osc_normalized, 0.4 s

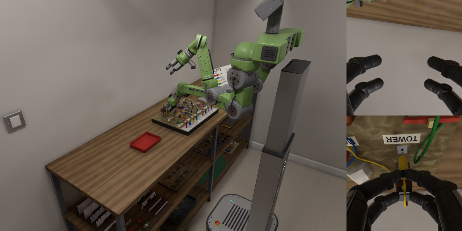R 696 -21 105, 56 0 -83, 3 100 2, 1, tips 18 -9 147, 18 8 147, -18 15 144, -18 -15 144. L 556 115 477, 70 12 -70, -16 99 0, 60, tips 18 38 138, 18 -38 139, -18 -38 138, -18 38 139. Base. Camera -293 1296 921, 51 -72 -47, -82 -58 0

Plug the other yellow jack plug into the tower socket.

[0.004, -0.005, -0.039, 0.000, 0.000, 0.000, 1.00, 0.000, 0.000, 0.000, 0.000, 0.000, 0.000, 0.000, 0.000, 0.000, 0.000, 0.000, 0.000, -0.008, 0.002, 0.005, 0.000, 0.000, 0.000, 0.04, 0.000, 0.000, 0.000, 0.000, 0.000, 0.000, 0.000, 0.000, 0.000, 0.000, 0.000, 0.000, -0.003, -0.001, -0.001]
